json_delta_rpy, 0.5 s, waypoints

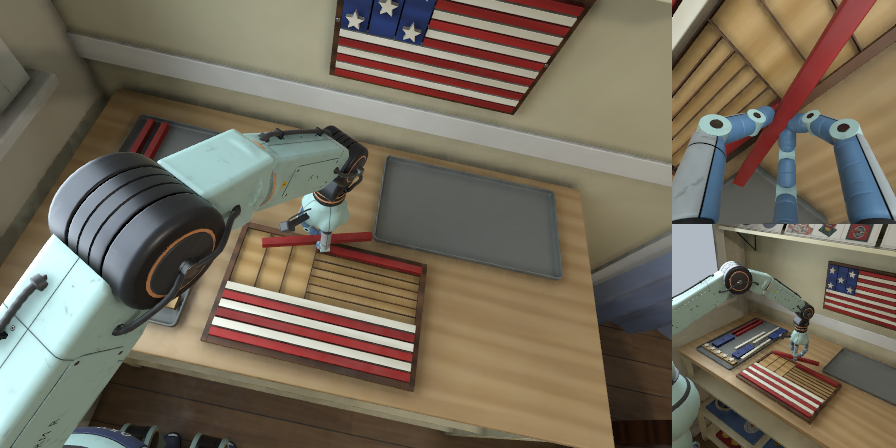R 520 -300 909, -8 4 -100, 96 27 -7, 10, tips 0 -19 146, 7 8 142, -6 8 142. Base. Camera 160 -308 1647, 47 -3 -88, 14 -99 10

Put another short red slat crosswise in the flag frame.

{"arm": {"position": {"x": -33.5, "y": -85.5, "z": -5.0}, "rotation": {"roll": -0.6, "pitch": 0.9, "yaw": -16.2}, "grip": 0.00, "thumb": {"thumb_x": 0.0, "thumb_y": 17.9, "thumb_z": -9.0}, "index": {"index_x": -4.1, "index_y": -10.3, "index_z": -4.9}, "middle": {"middle_x": 5.0, "middle_y": -11.1, "middle_z": -5.0}}, "base": {"forward": 0.3, "left": 0.5, "turn_left": 0.0}}
